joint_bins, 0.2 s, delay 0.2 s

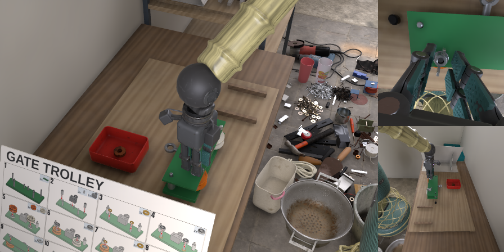R joints 143 3 49 108 -37 -53 70, 587 140 107, 0 0 -100, -6 -100 0, 26. Torso joints 412. Camera 287 699 875, 35 -61 -72, -86 -50 1

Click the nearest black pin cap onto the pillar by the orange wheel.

117 130 141 119 116 116 84 66 128
